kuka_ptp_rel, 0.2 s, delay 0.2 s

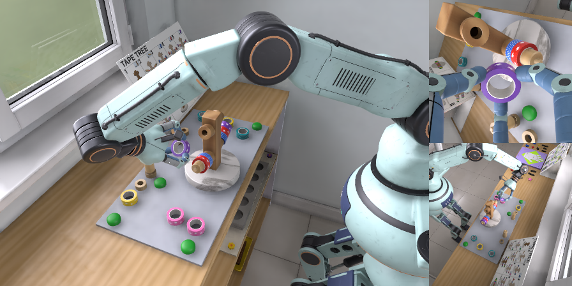R joints -30 54 61 -37 101 -40, 482 135 182, -24 -76 -60, 8 60 -79, 38, tips 0 -26 145, 23 14 145, -24 14 145. Torso joints 255. Base. Camera 147 674 708, 31 -71 -63, -92 -40 -1

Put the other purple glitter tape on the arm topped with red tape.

PTP_REL {A1 -2.44, A2 5.18, A3 -1.83, A4 -3.56, A5 4.37, A6 1.08}
GRIP(23.4)
